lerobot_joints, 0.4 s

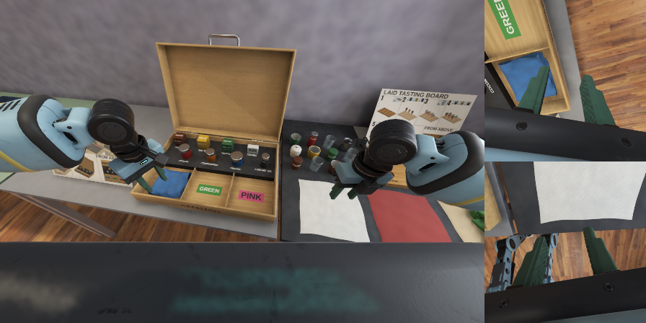R joints 64 64 -57 128 79 -100 59, 336 -297 1012, 0 0 -100, 0 -100 0, 44. L joints 101 59 -94 124 90 -88 -61, 360 254 1041, -1 0 -100, -81 59 1, 39. Torso joints 515. Base. Head 0 49. Camera 94 0 1437, 66 0 -75, 0 -100 0
{"right_j1.pos": 63.5, "right_j2.pos": 64.4, "right_j3.pos": -57.3, "right_j4.pos": 128.2, "right_j5.pos": 79.1, "right_j6.pos": -99.5, "right_j7.pos": 58.7, "right_grip.pos": 40, "left_j1.pos": 100.6, "left_j2.pos": 58.6, "left_j3.pos": -94.3, "left_j4.pos": 124.0, "left_j5.pos": 90.2, "left_j6.pos": -87.7, "left_j7.pos": -60.8, "left_grip.pos": 35, "t1.pos": 514.9, "forward.pos": 0.0, "left.pos": 0.0, "turn_left.pos": 0.0, "pan.pos": 0.1, "tilt.pos": 48.7}

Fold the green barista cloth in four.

{"right_j1.pos": 63.5, "right_j2.pos": 64.4, "right_j3.pos": -57.3, "right_j4.pos": 128.3, "right_j5.pos": 79.1, "right_j6.pos": -99.5, "right_j7.pos": 58.7, "right_grip.pos": 40, "left_j1.pos": 100.6, "left_j2.pos": 58.6, "left_j3.pos": -94.3, "left_j4.pos": 124.0, "left_j5.pos": 90.2, "left_j6.pos": -87.7, "left_j7.pos": -60.8, "left_grip.pos": 35, "t1.pos": 514.9, "forward.pos": -8.5, "left.pos": -56.7, "turn_left.pos": 0.7, "pan.pos": 0.1, "tilt.pos": 48.7}
